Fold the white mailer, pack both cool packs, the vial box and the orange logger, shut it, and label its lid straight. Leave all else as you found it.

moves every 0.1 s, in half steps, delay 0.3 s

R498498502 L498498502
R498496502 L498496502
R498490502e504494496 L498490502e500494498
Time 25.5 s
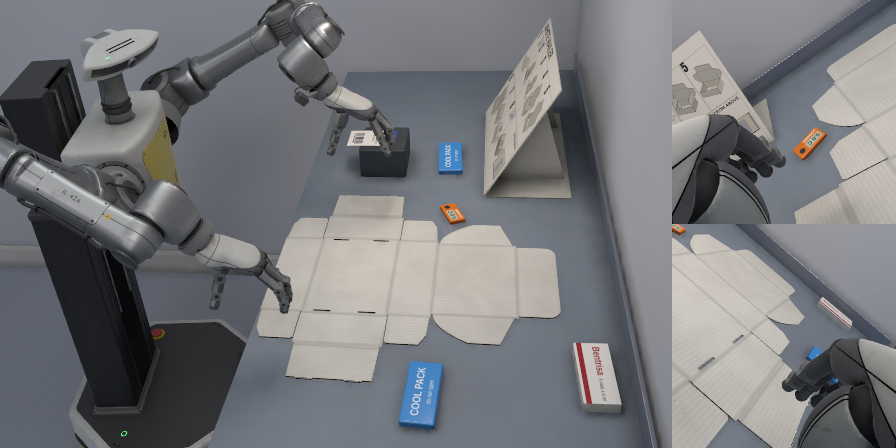C533 R446714520500600500600500496104t509490633i525612635m507613635r489613631e341639541 L497705630500600500400500504104t509510633i525388635m506387635r489387631e460661717

R498482502e504484496 L498482502e502486498
R498472502e504476496 L498474502e502478498
R498466502e504468496 L496468502e502470498
R498460502e504462498 L498460502e500462498
R498454502e504458498 L498452504e500458498
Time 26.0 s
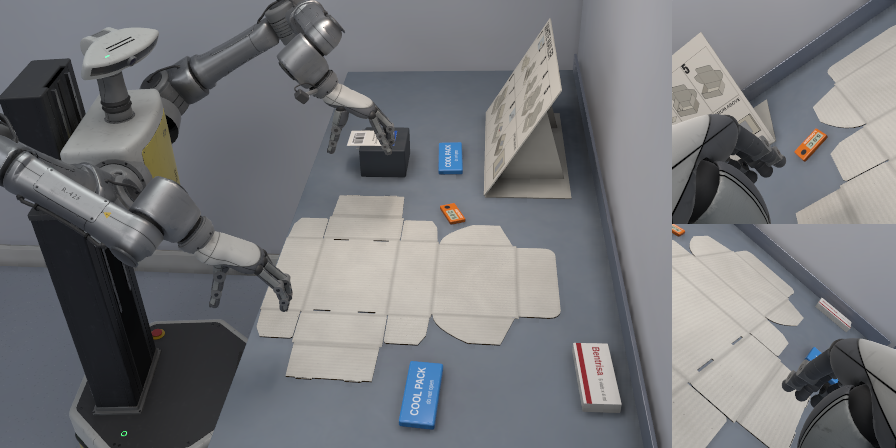C533 R446712520500600500600500496104t509490633i525612635m507613635r489613631e340638541 L497703629500600500400500504104t509510633i525388635m506387635r489387631e460659717

R498446502e502456500 L498446504e500456498
R498444502e502454500 L498446502e500456496
R498448504e504456500 L498450502e500456496
R498456502e504460498 L498456502e500460496
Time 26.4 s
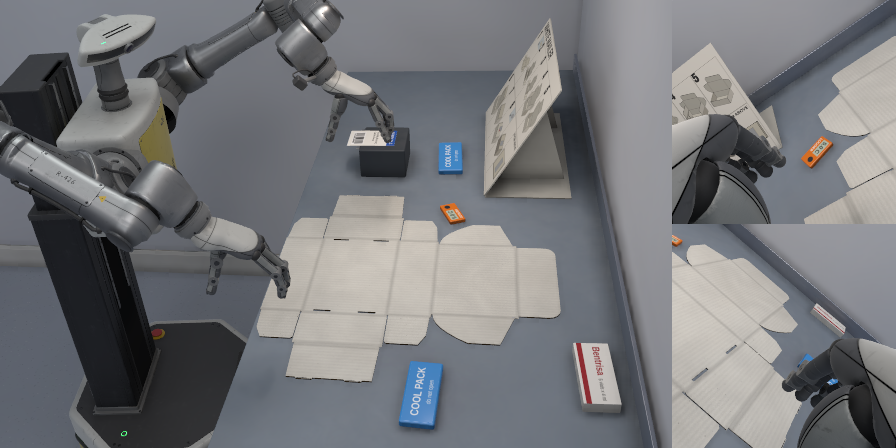C533 R446704520500600500600500496104t509490633i525612635m507613635r489613631e341630541 L497695630500600500400500504104t509510633i525388635m506387635r489387631e460651717

R498460502e504462496 L498460502e502462498
R498458502e504460496 L498460502e502462498
R498454502e504458496 L498456502e502460498
R496452502e504458498 L498454502e500458498
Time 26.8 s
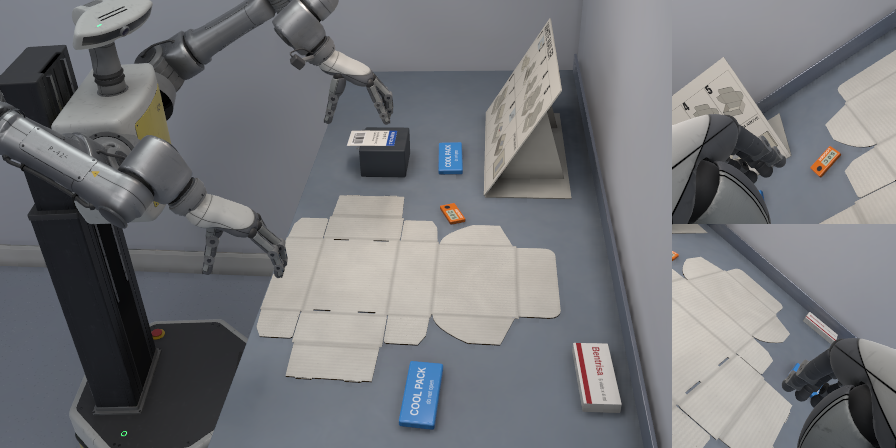C533 R446693520500600500600500496104t509490633i525612635m507613635r489613631e340619541 L497684630500600500400500504104t509510633i525388635m506387635r489387631e460640717

R496456504e504460496 L496456502e500460498
R498458504e504460496 L496458504e502462498
R498460502e506460494 L498460504e502462498
R498456502e506458496 L500456502e502460496
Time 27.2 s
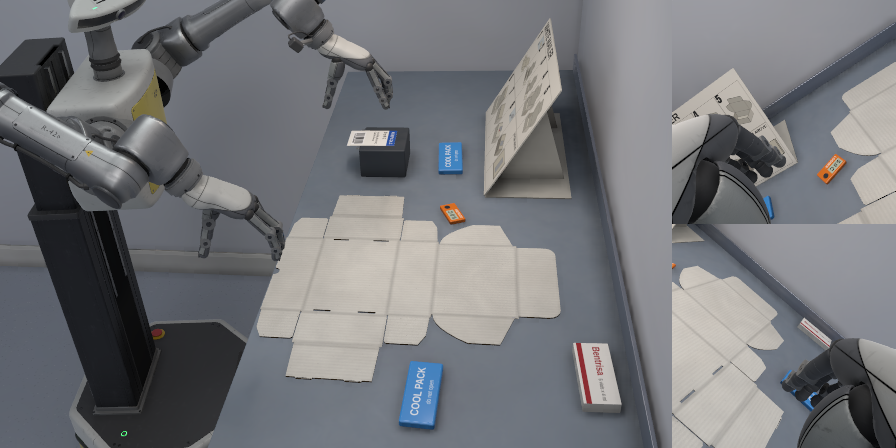C533 R446683520500600500600500496104t509490633i525612635m507613635r489613631e340610541 L497675629500600500400500504104t509510633i525388635m506387635r489387631e460631717

R498456502e504458496 L498456502e502458496
R498452502e504456498 L496454502e500458496
R498454502e504458496 L496456502e500460498
R498452502e504458498 L498452502e500458496
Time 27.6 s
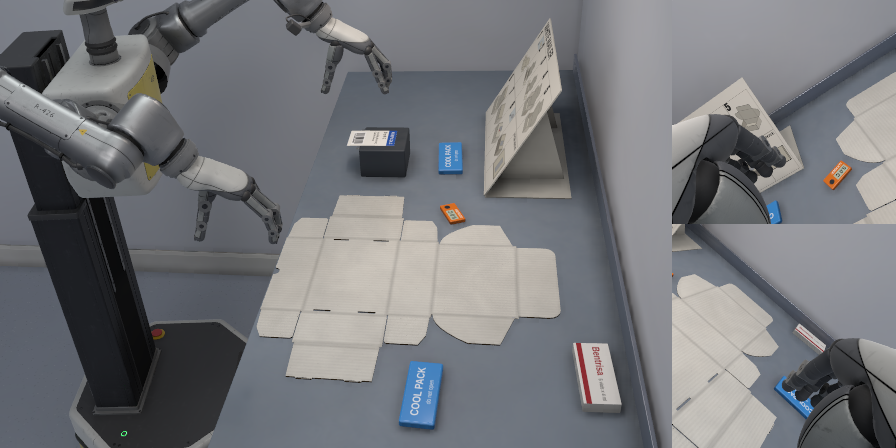C533 R446675520500600500600500496104t509490633i525612635m507613635r489613631e340600541 L497666629500600500400500504104t509510633i525388635m506387635r489387631e460622717

R498456504e504460496 L498456504e500460498
R498458504e504460496 L498458504e502462498
R498456502e504458496 L498456502e502460496
R496458502e504458496 L498458502e502460496
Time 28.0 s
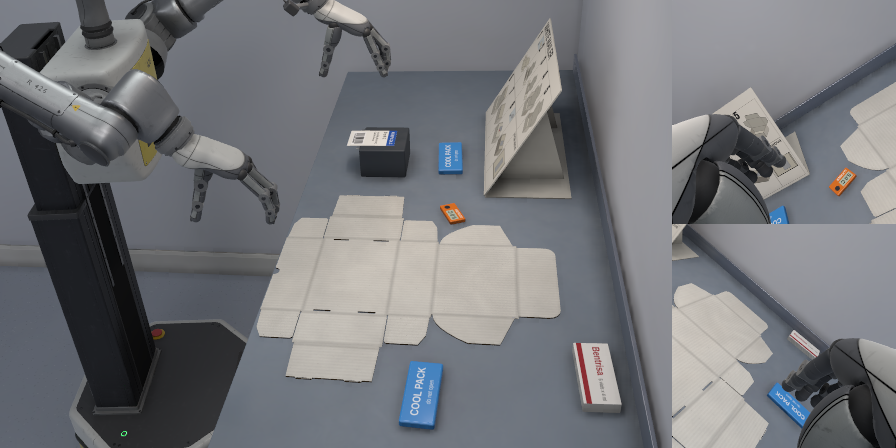C533 R446666520500600500600500496104t509490633i525612635m507613635r489613631e340594541 L497658629500600500400500504104t509510633i525388635m506387635r489387631e460615717

R496456502e504458496 L498458502e502460496
R498456502e504458496 L496456504e502460498
R498454502e506458496 L496452504e500458496
R498456504e506458496 L498456502e500460496
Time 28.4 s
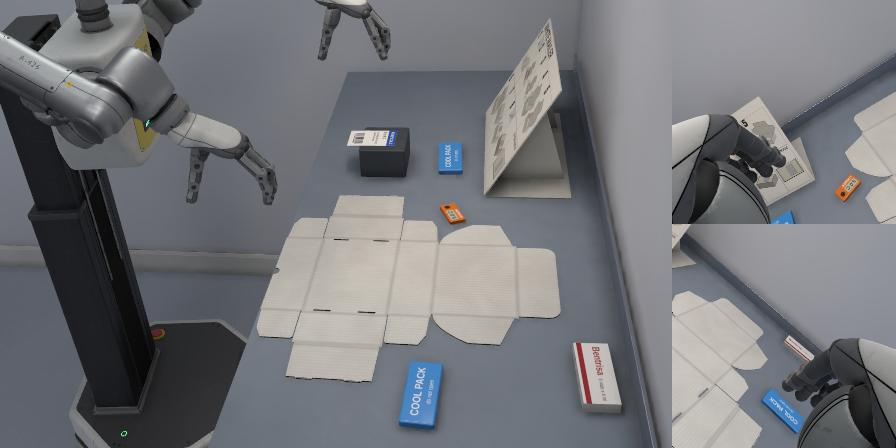C533 R446657520500600500600500496104t509490633i525612635m507613635r489613631e340582541 L497648629500600500400500504104t509510633i525388635m506387635r489387631e460604717

R498454504e504458496 L498456502e502460496
R498454502e504458496 L498456502e502460496
R498454502e504458496 L498454504e500458498
R496454502e504458498 L498456504e500458498
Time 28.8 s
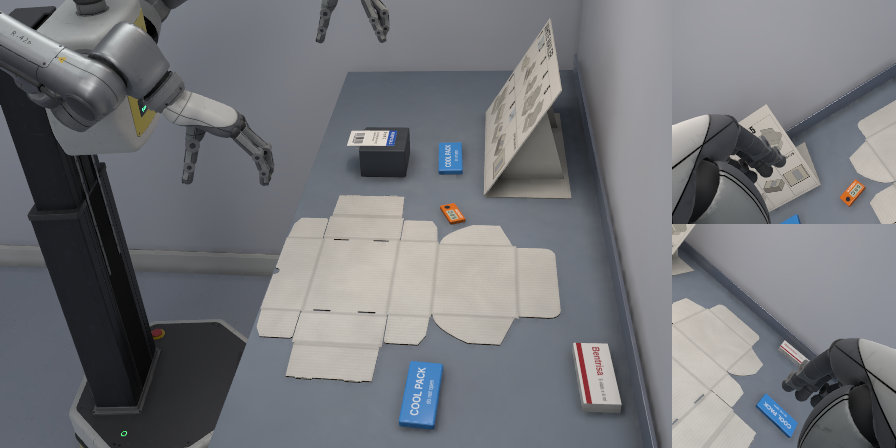C533 R446649520500600500600500496104t509490633i525612635m507613635r489613631e340576541 L497640630500600500400500504104t509510633i525388635m506387635r489387631e460597717

R496456504e504458496 L496456504e500460496
R496460504e506460494 L496460502e502462496
R498468502e506462492 L498468502e504466496
R498476502e506470492 L498476502e504474496
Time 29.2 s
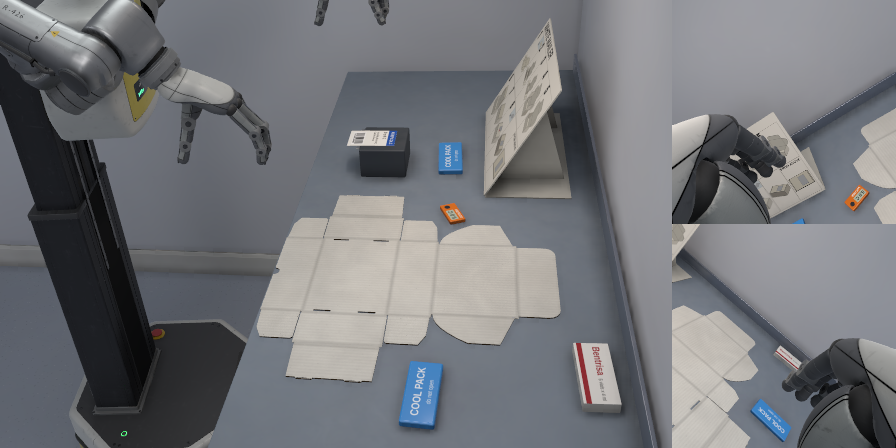C533 R446640520500600500600500496104t509490633i525612635m507613635r489613631e340567541 L497631630500600500400500504104t509510633i525388635m506387635r489387631e460588718

R498484502e506482494 L498484502e502486498
hold
hold
hold
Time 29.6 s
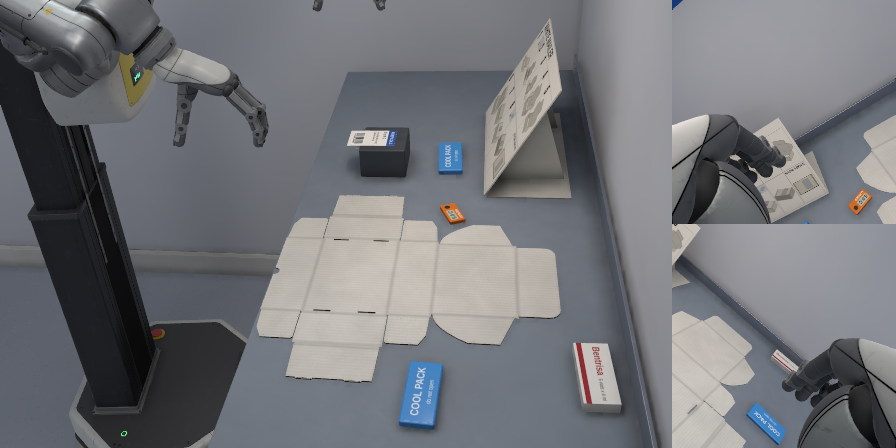C533 R446633520500600500600500496104t509490633i525612635m507613635r489613631e340559541 L497624629500600500400500504104t509510633i525388635m506387635r489387631e460580718

hold
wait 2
B501496499
B503488497
R498498500 B506478495
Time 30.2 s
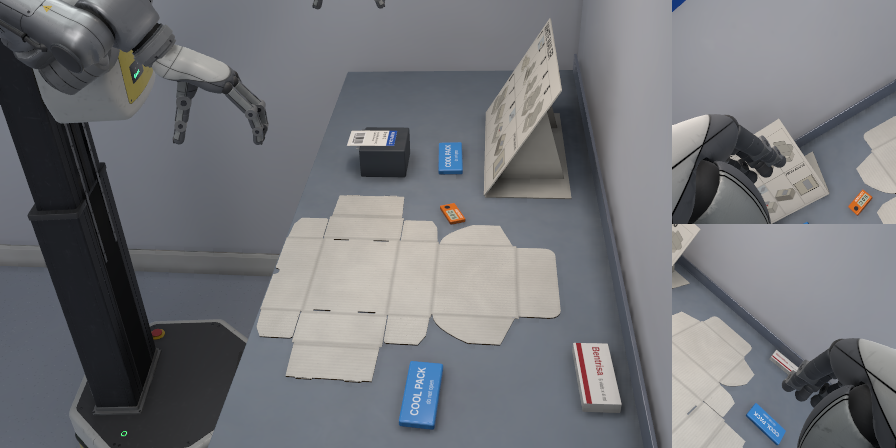C533 R446632520500600500600500496104t509490633i525612635m507613635r489613631e340558541 L497624629500600500400500504104t509510633i525388635m506387635r489387631e460580718

B508469492
B510460490
B512453488
L496496498 B514448487
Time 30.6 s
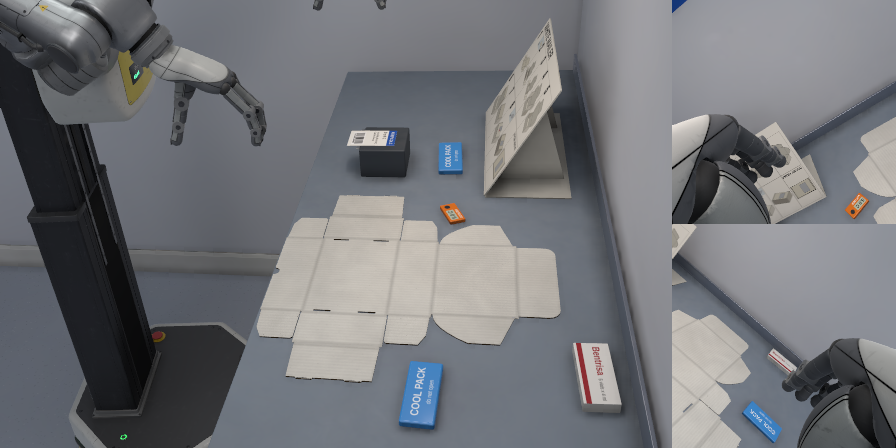C533 R446631514500600500600500495104t509490633i525612635m507613635r489613631e341558532 L498623623500600500400500505104t509510633i525388635m506387635r489387631e463580707

B515445486
B515442485
B515441485
B514442485
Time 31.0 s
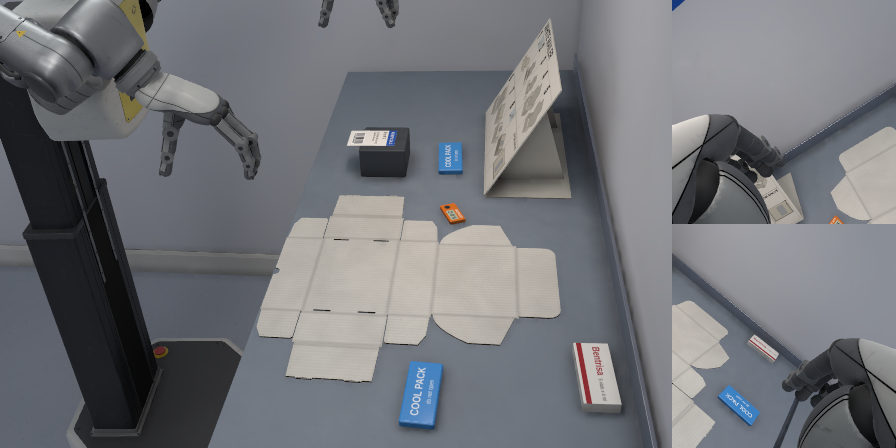C533 R445632492500600500600500492104t509490633i525612635m507613635r489613631e341558517 L500624599500600500400500508104t509510633i525388635m506387635r489387631e468579689

B514445486
B513449487
B512455489
B510462490
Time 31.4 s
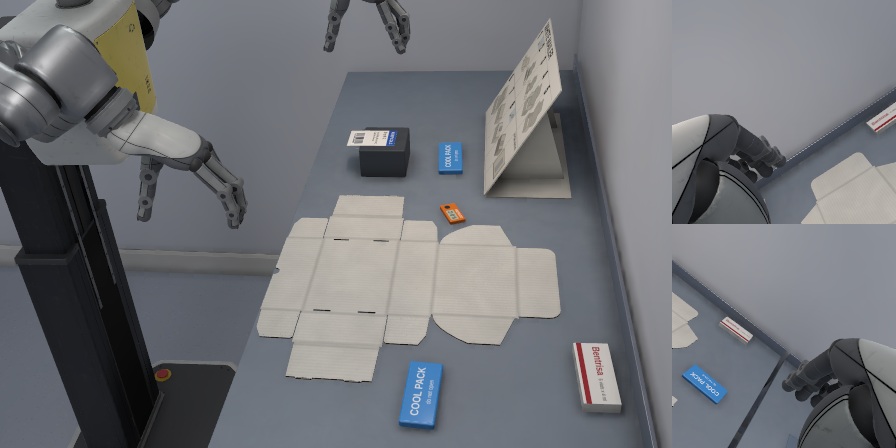C533 R443632463500600500599500488104t509490633i525612635m507613635r489613631e339558493 L503623568500600500401500512104t509510633i525388635m506387635r489387631e474579659

B508470492
B505479495
B503489498
hold
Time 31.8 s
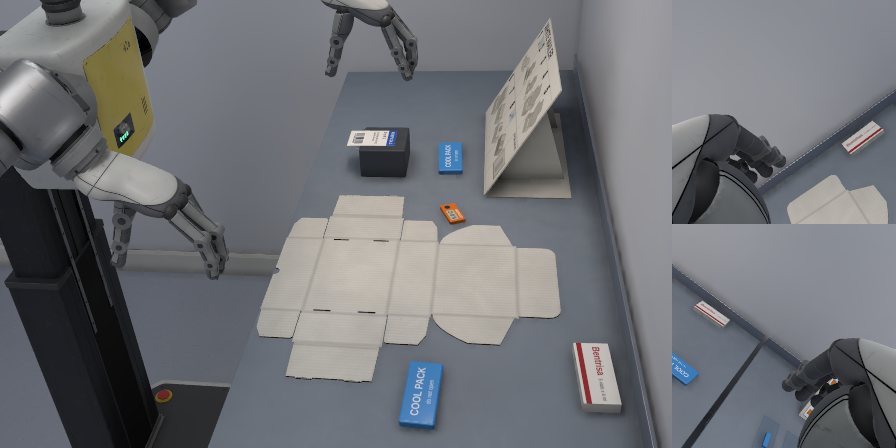C533 R440632440500600500599500484104t509490633i525612635m507613635r489613631e338557474 L504623543500600500401500516104t509510633i525388635m506387635r489387631e478579636

hold
hold
hold
hold
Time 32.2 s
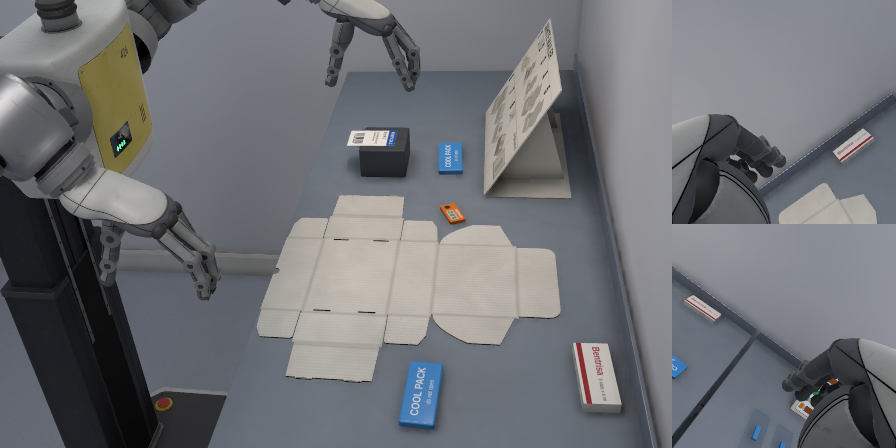C533 R439632434500600501599500483104t509490633i525612635m507613635r489613631e337557469 L504623536500600500401500517104t509510633i525388635m506387635r489387631e479579629

hold
hold
hold
hold
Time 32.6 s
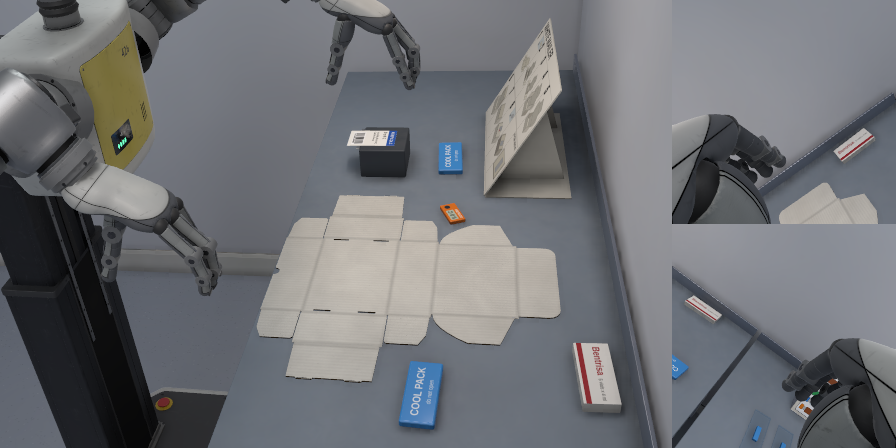C533 R439632434500600500599500483104t509490633i525612635m507613635r489613631e337558468 L504623536500600500401500517104t509510633i525388635m506387635r489387631e479579628

hold
hold
L496502500500500502500
L492508500496500506500
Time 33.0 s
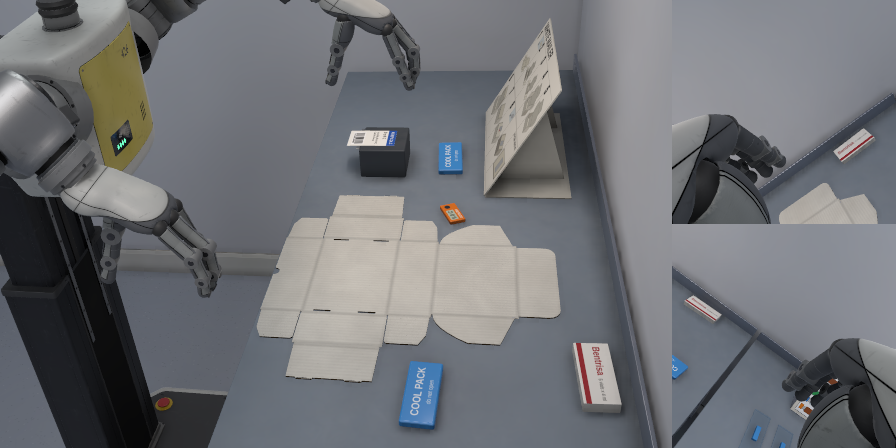C533 R439632434500600500599500483104t509490633i525612635m507613635r489613631e337558469 L504623536500600500401500517104t509510633i525388635m506387635r489387631e479579628

L486516500492500510500
L480522498488500516500
L474530495486500522500
L466536493481500530500
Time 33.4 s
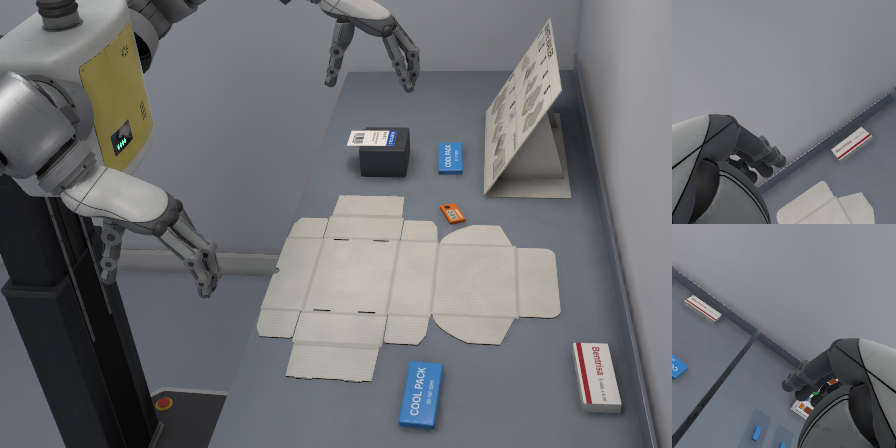C533 R439632434500600500599500483104t509490633i525612635m507613635r489613631e337558468 L503625536497600498401497517104t509510633i525388635m506387635r489387631e480581629

L460540491477500536500
L454540491475498539500
L450536493471494545500
L444528495469492551500e521580534
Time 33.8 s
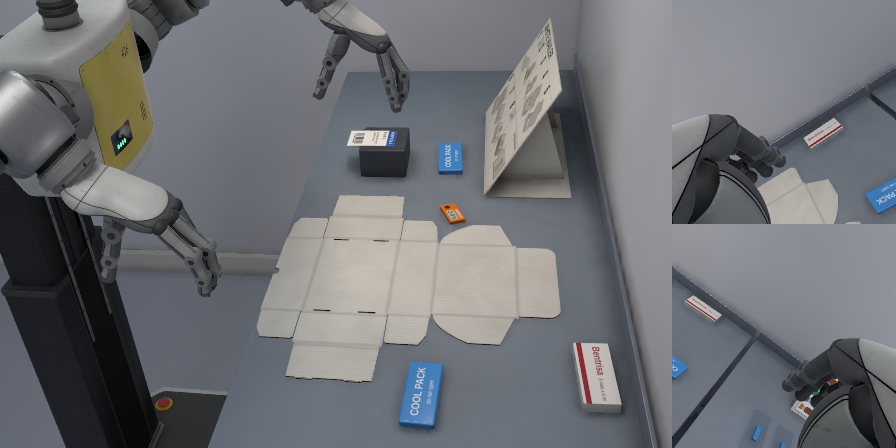C533 R439632434500600500599500483104t509490633i525612635m507613635r489613631e337558468 L496632534479597487403482518104t509510633i525388635m506387635r489387631e484591633

L442522499467490559500e519588538
L444512503465488565500
L448500507463484569500
L454488513462480573500
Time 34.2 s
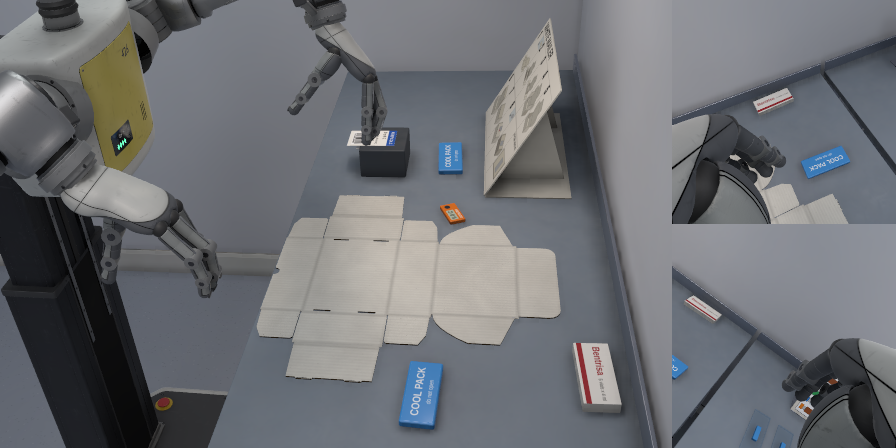C533 R439632434500600500599500483104t509490633i525612635m507613635r489613631e337558468 L486638531454583470411459520104t509510633i525388635m506387635r489387631e488602637

L466476521462478579500
L479466532464476585500
L495460542466474589500e473626563
L515456554466472593500e463622565
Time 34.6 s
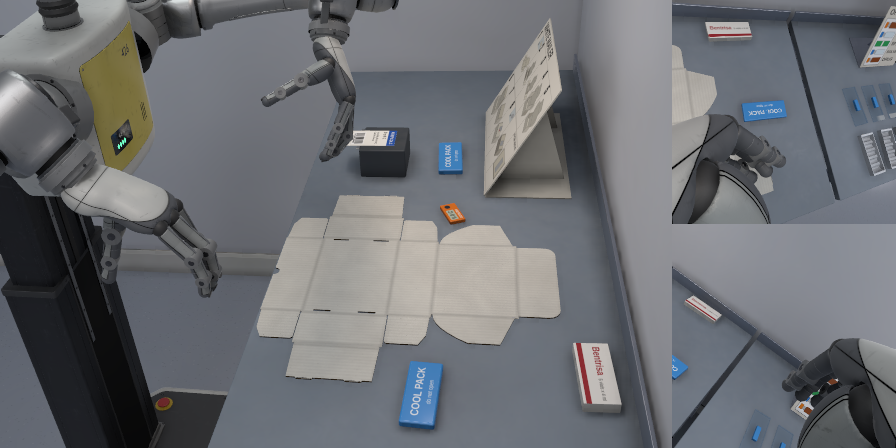C533 R440632434500600500599500483104t509490633i525612635m507613635r489613631e337558468 L473636531426536443442423527104t509510633i525388635m506387635r489387631e489630651

L535458569466472597500e449628569
L550466585468472599500
L566476597470472599500
L578490610470472601500
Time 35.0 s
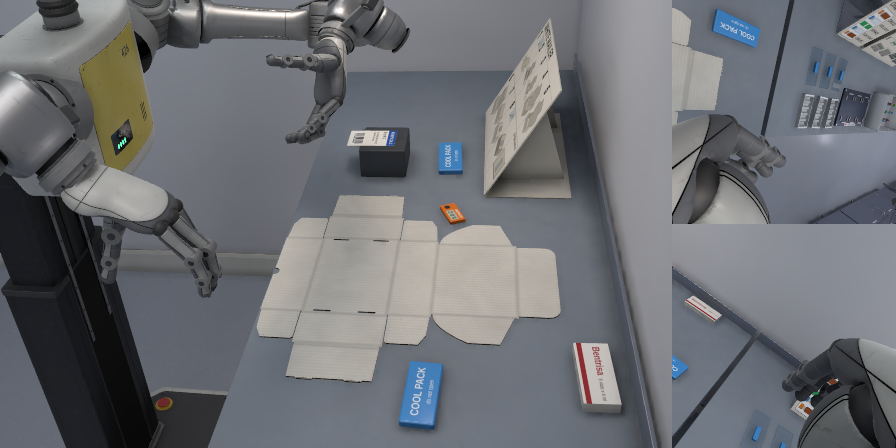C533 R439632434500600500599500483104t509490633i525612635m507613635r489613631e337558468 L473626537433481428484409539104t509510633i525388635m506387635r489387631e485648661

L583508622470474603500e403606568
L585526632470476601500e393596568
L585546640470478601500e385588564
L579562644470478599500e377576557
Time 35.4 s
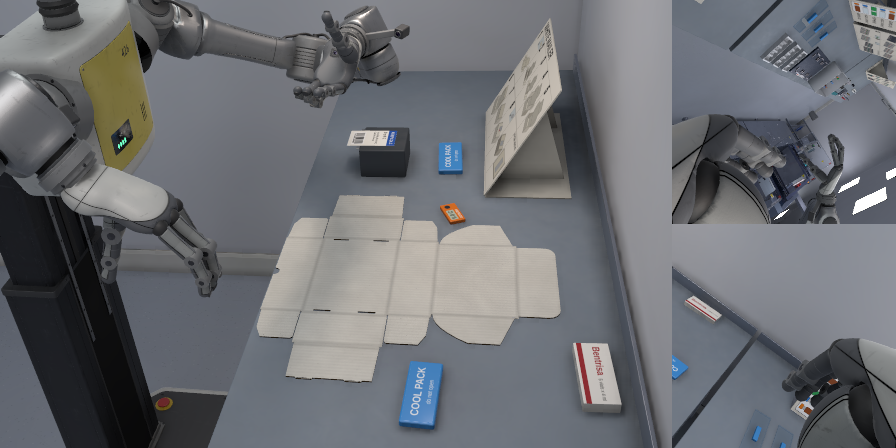C533 R439632434500600500599500483104t509490633i525612635m507613635r489613631e337558468 L489619556482433428535427559104t509510633i525388635m506387635r489387631e470673676

L567578647470480597500e373564555
L553592647470482595500e369554551
L537602645470482591500e369542547
L525608641470482591500e369526545
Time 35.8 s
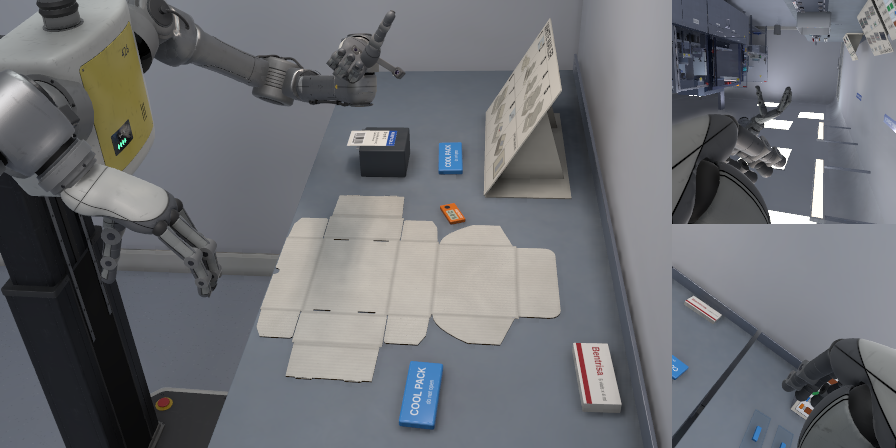C533 R439632434500600500599500483104t509490633i525612635m507613635r489613631e337558468 L509627585546431444560477577104t509510633i525388635m506387635r489387631e447689691

L509612634468482595500e373512543
L495612624466482603500e379498543
L482602602466484605500
L470582571468486597500
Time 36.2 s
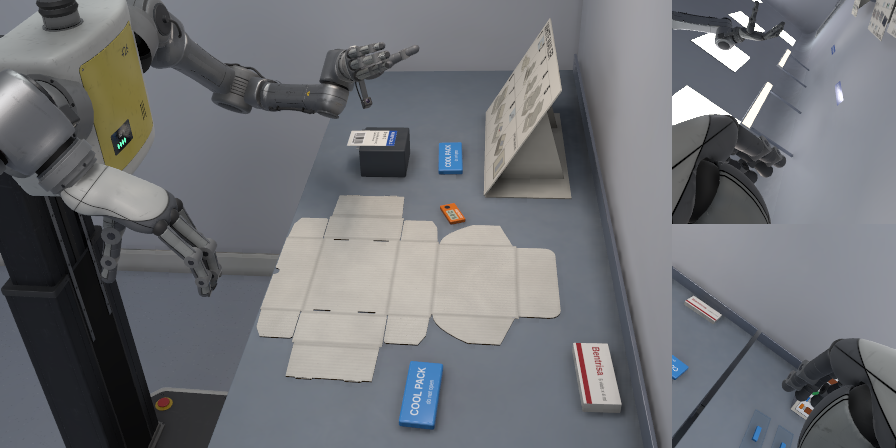C533 R439632434500600500599500483104t509490633i525612635m507613635r489613631e338558468 L521653619590475465543538582104t509510633i525388635m506387635r489387631e413696706

L465566545472486587500
L461552529478488578500
L460540519483488568500
L458532513485488560500
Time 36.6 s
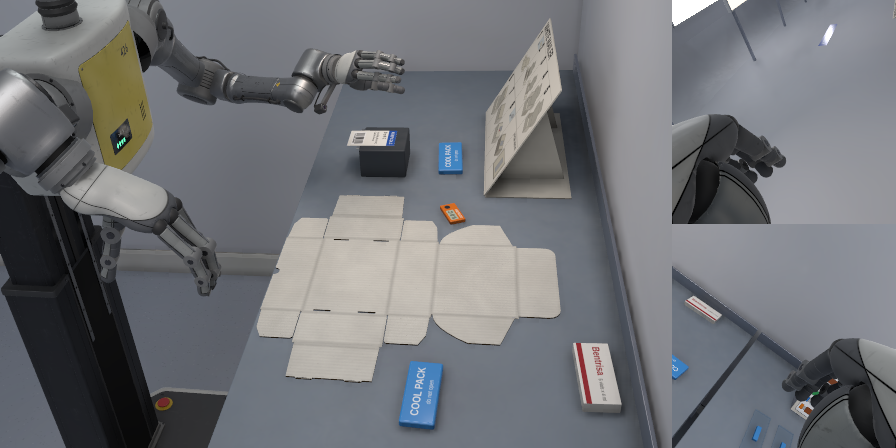C533 R439632434500600500599500483104t509490633i525612635m507613635r489613631e338558468 L517675638589536473493571570104t509510633i525388635m506387635r489387631e397692714

L458528509487488552500
L460522509489490546500
L464520507491490538500
L468514505495492532500
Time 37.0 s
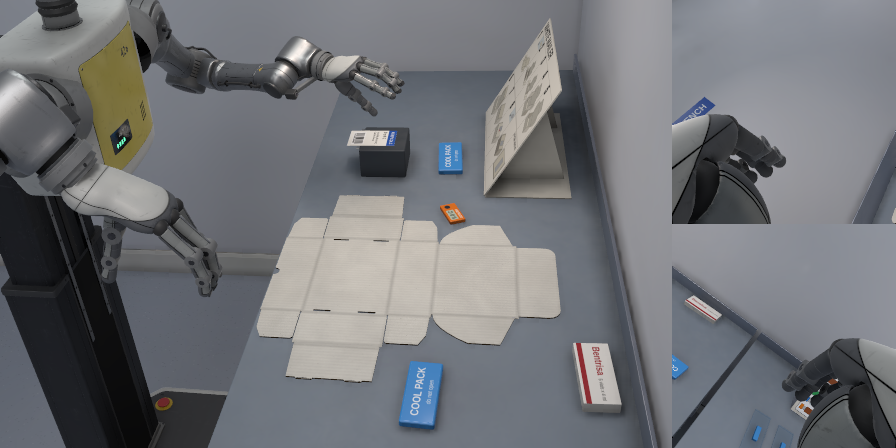C533 R440632434500600500599500483104t509490633i525612635m507613635r489613631e338558468 L508686642566570472454566559104t509510633i525388635m506387635r489387631e392687718

L472512503497494526500
L478508504498494518500
L486504502498496510500
L492500502500498506500
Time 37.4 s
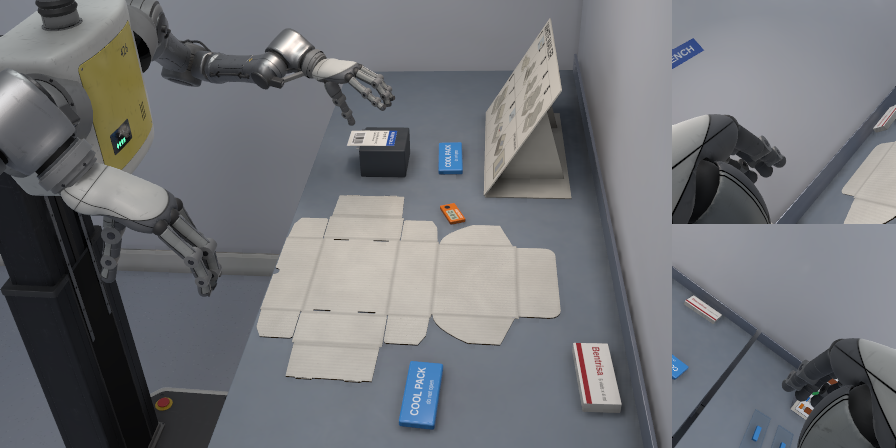C533 R439632434500600500599500483104t509490633i525612635m507613635r489613631e338558468 L500690643549583471435556552104t509510633i525388635m506387635r489387631e391684720

hold
hold
hold
hold
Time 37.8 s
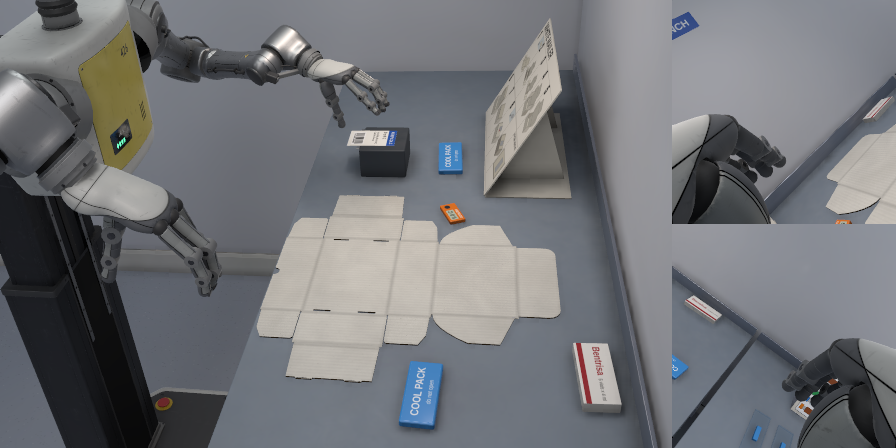C533 R439632434500600500599500483104t509490633i525612635m507613635r489613631e338558468 L497692644541587472428550549104t509510633i525388635m506387635r489387631e391682721

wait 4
R504502504500496498500
R514506508500492496500
R528512511500486494500e514512478
R540516517500482492500e521516470 L498498500
R550522523498476488500e523526458
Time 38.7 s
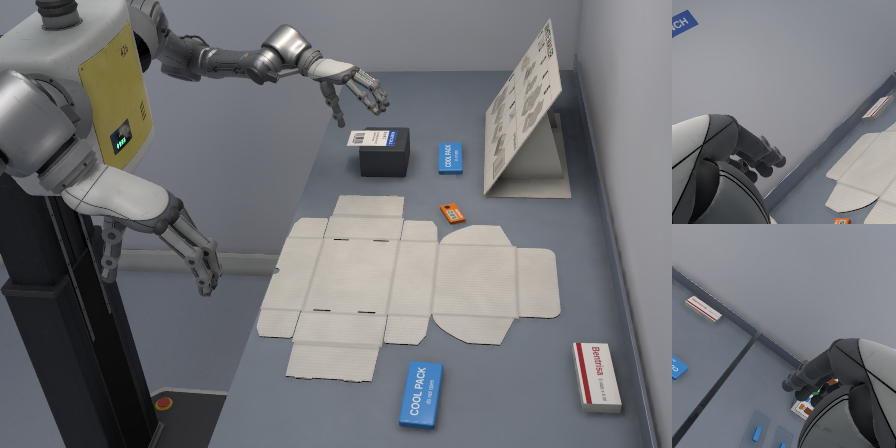C533 R440632435500600500599500484104t509490633i525612635m507613635r489613631e338558467 L497691644541587472428550549104t509510633i525388635m506387635r489387631e391682721

R557526527498472484500e525536451
R565528531498470480500e529544443
R573532536499468476500e533556437
R577536540497468474500e537566433
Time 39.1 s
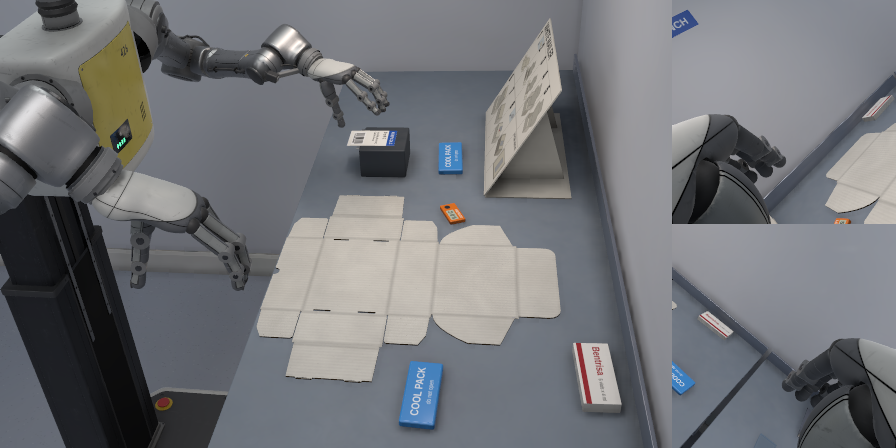C533 R449636438506600500600494497104t509490633i525612635m507613635r489613631e342562461 L497691644541587472428550549104t509510633i525388635m506387635r489387631e391682721

R581538544497470472500e541578431
R583538546495472468500e543588431
R581542546495474466500e547600435
R579544546495478468500e547612439
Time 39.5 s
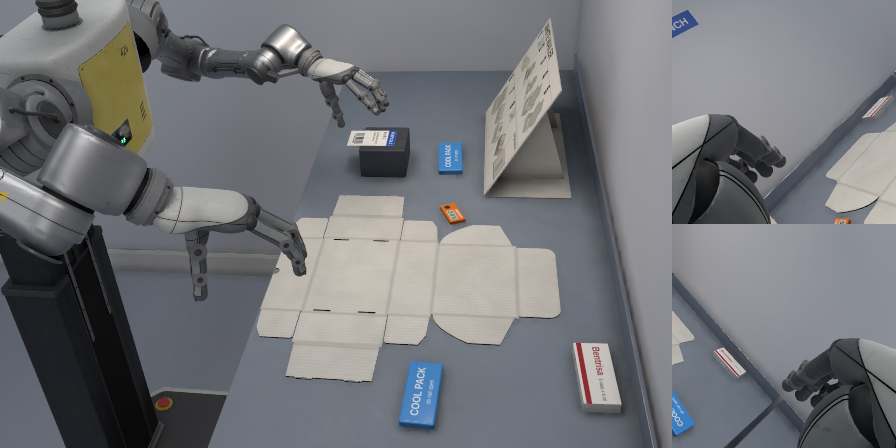C533 R467644446523597502595477523104t509490633i525612635m507613635r489613631e351577445 L497691644541587472428550549104t509510633i525388635m506387635r489387631e391682721

R575548546495484468500e547628443
R571550544493488470500e545636451
R565556543493490474500e547644461
R557562545490492478500e547648475
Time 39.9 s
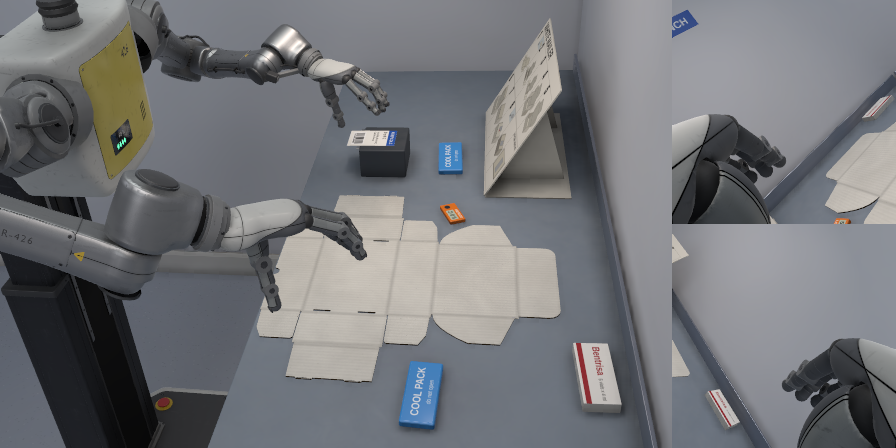C533 R485653455543590505582459540104t509490633i525612635m507613635r489613631e361599432 L497691644541587472428550549104t509510633i525388635m506387635r489387631e391682722

R547570545490496484500e538654487 L498498502e502500500
R537576541490498490500e536656501 Le500504498
R529578533492500498500e530652513
R518580518494502510500e528636523
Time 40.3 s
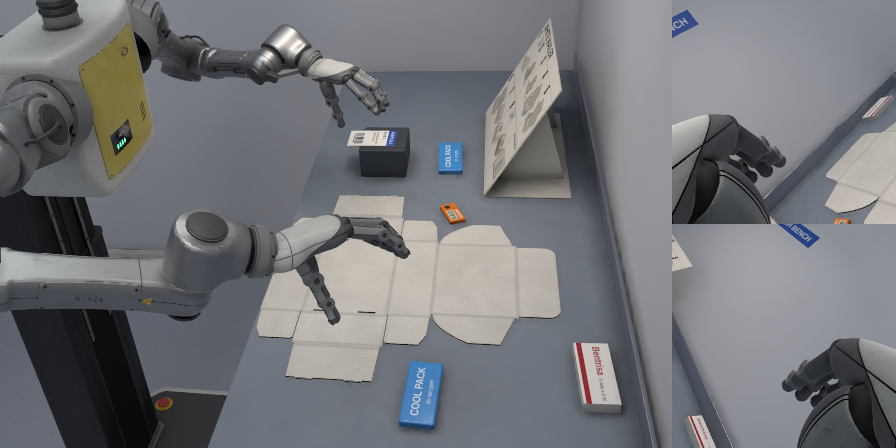C533 R498663463557582504572448547104t509490633i525612635m506613635r489613631e368620427 L497691643541587472428550549104t509510633i525388635m506387635r489387631e391682722

R502580506495502524500e525606525
R486572508499496534500e523582525
R471564523503484536500e522564522
R459554543505472534500e522556522
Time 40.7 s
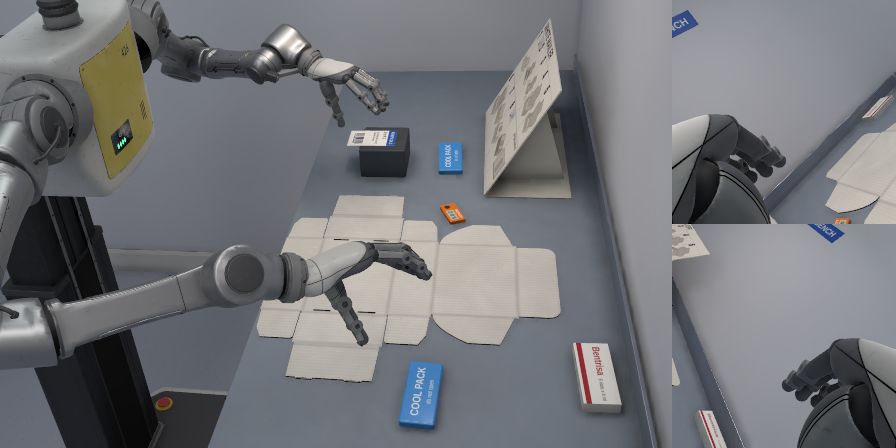C533 R504680469557582500571450550104t509490633i525612635m506613635r489613631e375650429 L497691644541587472428550549104t509510633i525388635m506387635r489387631e390682721

R451540557509462530500e522550522
R445526569513456524500e520546522
R442512573516450516500e520542522
R440498571516448510500e520538520
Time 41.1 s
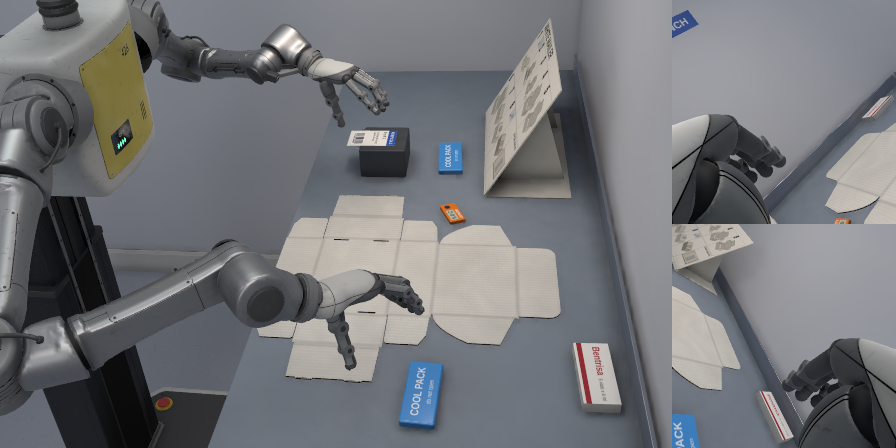C533 R499695474535593506575467558104t509490633i525612635m506613635r489613631e378665434 L497691644541587472428550549104t509510633i525388635m506387635r489387631e390682721

R443488567518450504500e518534520
R447482559520454498500e514530518
R451478549520456496500e516526518
R457476539516462494500e516524516
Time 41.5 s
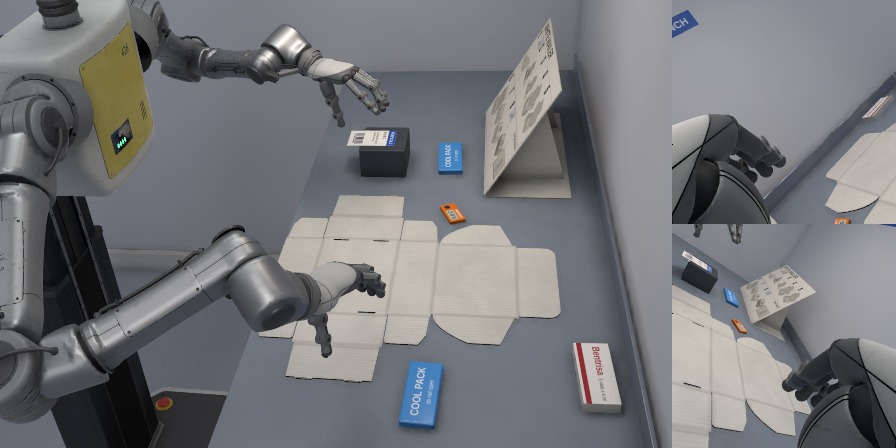C533 R486699489518595525555469578104t509490633i525612635m506613635r489613631e381674438 L497691644541587472428550549104t509510633i525388635m506387635r489387631e390682721

R465476531514470494500
R471482523512476494500
R480486516510482496500
R488492508
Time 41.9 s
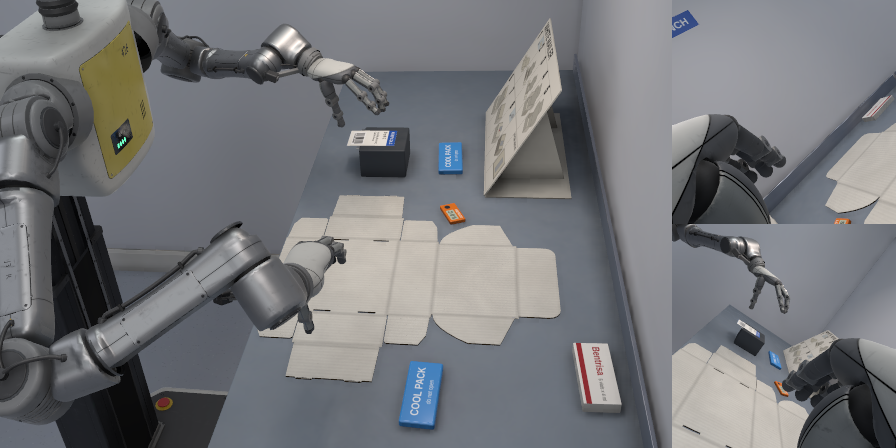C533 R475694502511590543525455586104t509490633i525612635m506613635r489613631e384681443 L497691644541587472428550549104t509510633i525388635m506387635r489387631e390682721

R496496502502498500500
hold
hold
hold
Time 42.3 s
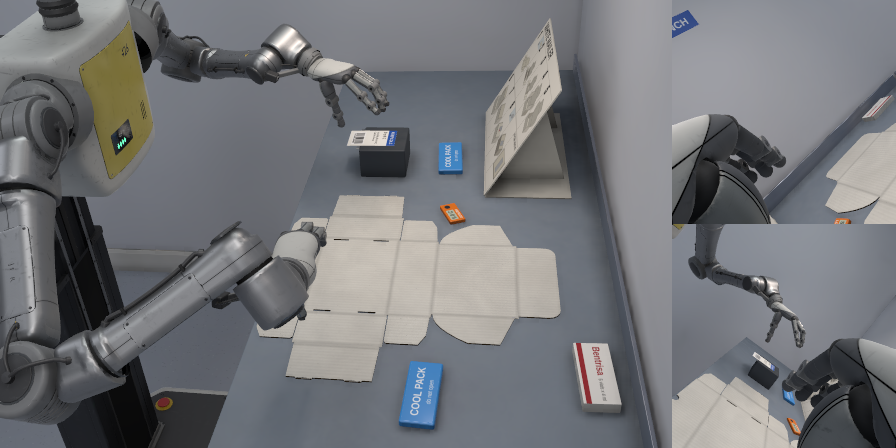C533 R471691505508587549514450585104t509490633i525612635m506613635r489613631e384682443 L497691644541587472428550549104t509510633i525388635m506387635r489387631e390682721

hold
R496498500
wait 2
R498504500 L500504502
R508536490t501504501i500496501m500496500r500496500 L512536506t501496501i500504501m500504500r500504500
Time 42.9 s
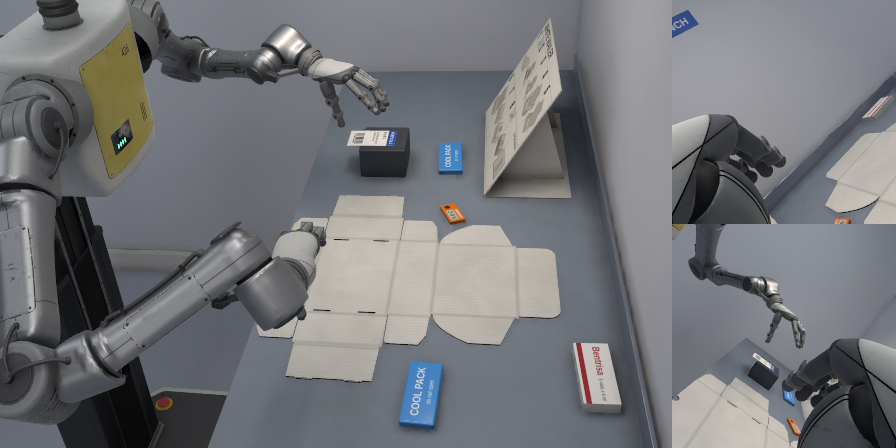C533 R471691504508587549514450585104t509490633i525612635m506613635r489613631e384682443 L497691644541587472428550549104t509510633i525388635m506387635r489387631e390682721

R518570480t501507501i500493501m500493500r500493500 L524570513t501493501i500507501m500507500r500507500
R525588477t501509500i500491500m500490500r500490500 L530588513t501491500i500509500m500510500r500510500
R522590478t502510500i500491499m500490500r500490500 L528590513500500498500t502490500i500509500m500510500r500510500
R516592484t502510500i500490500m500489500r500490500 L520592510t502490500i500510500m500511500r500510500
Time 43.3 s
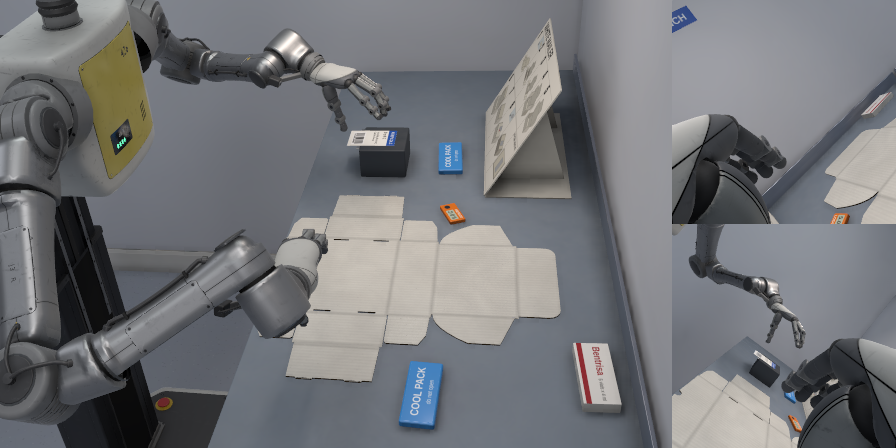C533 R472697503508586550514450585101t509493634i525609636m506610635r489611631e384683444 L499696645541587472428550549101t509507634i525391636m506390635r489389631e390683721

R510592488498500500500t502510500i500490500m500489500r500490500 L512592510t502490500i500510500m500511500r500510500
R502594494t502510500i500490500m500489500r500489500 L506594506t502490500i500510500m500511500r500511500
R500588498t502510500i500490500m500490500r500489500 L502588502t502490500i500509500m500510500r500511500
R498554500t502510500i500490500m500490500r500489500 L498556500t502490500i500510500m500510500r500511500
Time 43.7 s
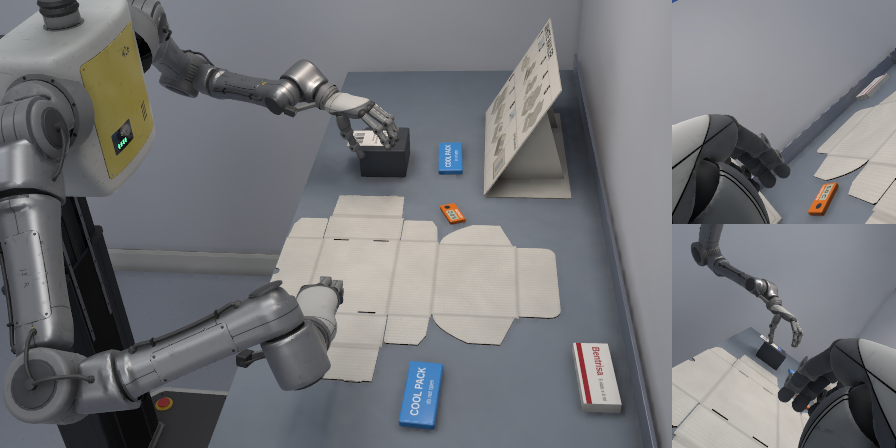C533 R477716499508586550514449585075t511505634i525596636m506597635r489597631e386690450 L504716647541587472429550549075t511495634i525404636m506403635r489403631e389689716

R498516500t502510500i500489500m500490500r500490500 L498518500500500500500t502490500i500510499m500511500r500510500
Rt501509500i500489500m500489500r500490500 Lt501491500i500511499m500511500r500510500
Rt501509500i500489500m500489500r500489500 Lt501491500i500511500m500511500r500511500
Rt501509500i500494500m500495500r500495500 L498498500t501491500i500510500m500505500r500505500
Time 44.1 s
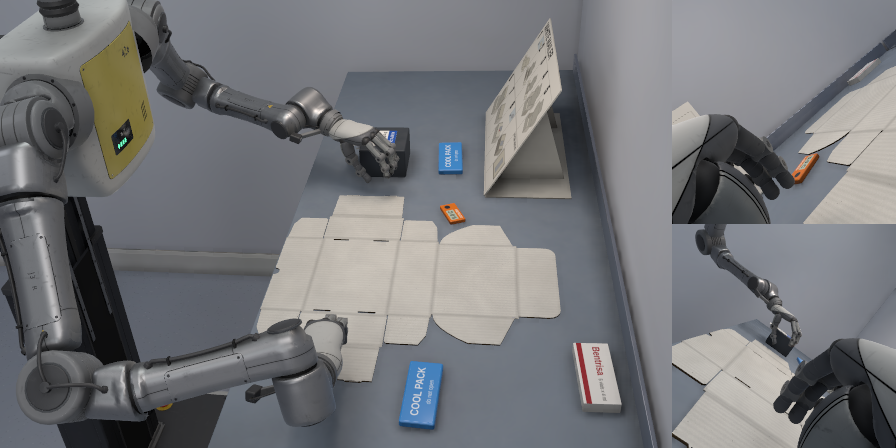C533 R477731498508586550514449585049t513518634i525583636m506583635r489583631e387695455 L505731647541586472429550549049t513482634i525417636m506417635r489417631e388694712

Rt500503500i500495500m500495500r500495500 Lt501496500i500504500m500505500r500505500
Rt500503500r500497500 Lt500497500i500503500r500503500
Rt500501500m500499500 Lt500501500i500501500m500501500
Rt500507499i500496499m500498499 Lt500494499i500504499m500501499
